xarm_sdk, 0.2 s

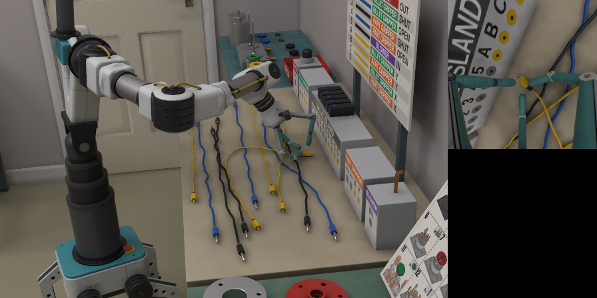R 599 -451 7, 52 -23 -82, -75 33 -57, 29, tips 0 -21 167, 18 10 167, -18 11 167. Base. Camera -250 -1905 877, 33 83 -45, 91 -40 -6
arm.set_servo_cartesian([599.1, -450.6, 6.8, -145.0, -0.2, -113.9])
arm.set_gripper_position(143)
arm.move_thumb(0.0, -21.3, 167.4)
arm.move_index(17.9, 10.3, 167.4)
arm.move_middle(-18.4, 10.5, 167.3)
base.move(0.0, 0.0, 0.0)

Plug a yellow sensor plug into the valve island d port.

arm.set_servo_cartesian([606.4, -457.2, -8.9, -144.8, -0.3, -112.9])
arm.set_gripper_position(113)
arm.move_thumb(0.0, -18.8, 166.9)
arm.move_index(15.9, 8.8, 166.9)
arm.move_middle(-15.9, 9.0, 166.8)
base.move(0.0, 0.1, 0.0)
